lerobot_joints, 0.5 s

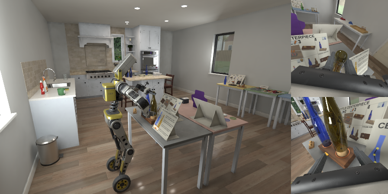R joints 44 79 -100 126 -97 -23 -32, 346 -168 165, 64 71 -29, 74 -67 0, 85. L joints 60 20 -71 126 13 -70 -123, 434 -88 354, 72 -60 -34, -64 -77 0, 28. Torso joints 449. Base. Camera -366 -1578 777, 40 88 -26, 91 -42 0
{"right_j1.pos": 43.7, "right_j2.pos": 79.3, "right_j3.pos": -100.0, "right_j4.pos": 125.9, "right_j5.pos": -97.2, "right_j6.pos": -23.1, "right_j7.pos": -32.4, "right_grip.pos": 77, "left_j1.pos": 60.0, "left_j2.pos": 20.3, "left_j3.pos": -71.1, "left_j4.pos": 126.3, "left_j5.pos": 13.1, "left_j6.pos": -70.0, "left_j7.pos": -123.5, "left_grip.pos": 26, "t1.pos": 449.0, "forward.pos": 0.0, "left.pos": 0.0, "turn_left.pos": 0.0}

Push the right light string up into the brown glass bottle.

{"right_j1.pos": 43.7, "right_j2.pos": 79.3, "right_j3.pos": -100.0, "right_j4.pos": 125.9, "right_j5.pos": -97.2, "right_j6.pos": -23.1, "right_j7.pos": -32.5, "right_grip.pos": 77, "left_j1.pos": 59.0, "left_j2.pos": 21.0, "left_j3.pos": -71.9, "left_j4.pos": 126.2, "left_j5.pos": 11.5, "left_j6.pos": -69.0, "left_j7.pos": -123.3, "left_grip.pos": 1, "t1.pos": 449.1, "forward.pos": 0.0, "left.pos": 0.0, "turn_left.pos": 0.0}
